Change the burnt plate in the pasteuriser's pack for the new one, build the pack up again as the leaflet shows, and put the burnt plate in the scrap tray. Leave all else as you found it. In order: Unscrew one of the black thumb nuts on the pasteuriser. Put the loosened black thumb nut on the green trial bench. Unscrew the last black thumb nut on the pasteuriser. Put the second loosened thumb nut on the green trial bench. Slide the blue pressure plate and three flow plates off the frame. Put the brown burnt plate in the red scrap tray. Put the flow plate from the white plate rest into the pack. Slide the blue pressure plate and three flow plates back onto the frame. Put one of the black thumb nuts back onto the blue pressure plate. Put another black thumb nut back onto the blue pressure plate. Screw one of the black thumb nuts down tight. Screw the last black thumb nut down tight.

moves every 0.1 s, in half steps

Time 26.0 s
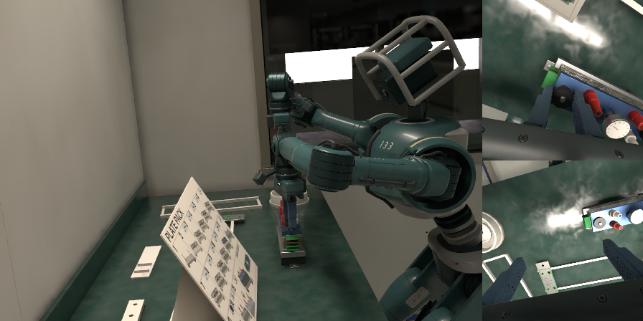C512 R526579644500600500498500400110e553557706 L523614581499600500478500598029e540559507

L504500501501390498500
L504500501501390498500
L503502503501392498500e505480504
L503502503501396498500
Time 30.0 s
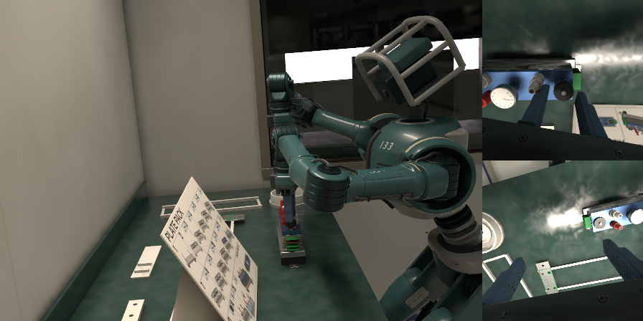C512 R527579644500600500498500400110e553558706 L524609581500600500465500406038e537569508

L500498500500608500500
L500502500500606500500
L500518500500580500500
L500530500500548500500
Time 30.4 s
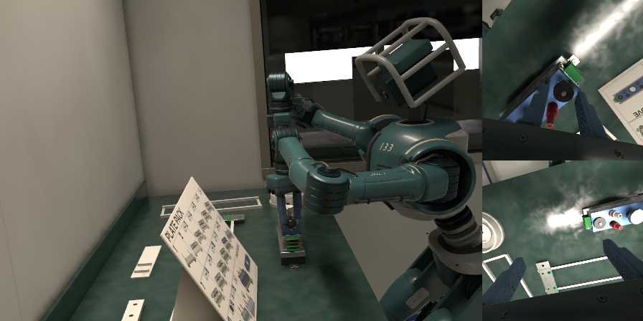C512 R527579644500600500498500400110e553558706 L524612581500600500414500449038e537571508

L500524500500522500500
L500508500499506502500
hold
L500500500500500500462
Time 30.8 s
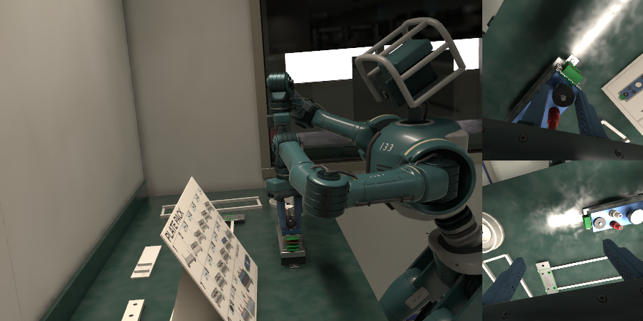C512 R527579644500600500498500400110e553558706 L523614581499600500411500455038e537573508

hold
hold
hold
L502500501500498500500
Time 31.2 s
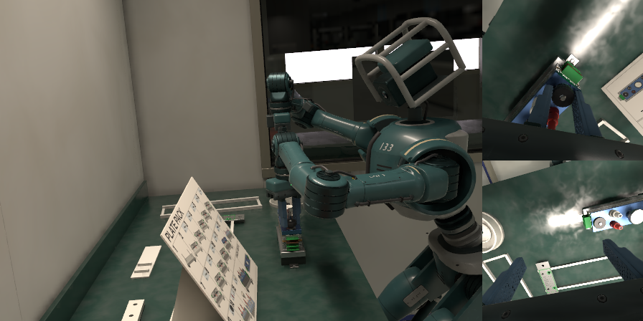C512 R526579644500600500498500400110e553558706 L523614581500600500411500455029e537573508

L502498501500484500500
L502498501500464500500
L502498501500434500500e501488498
L502498501500404500500
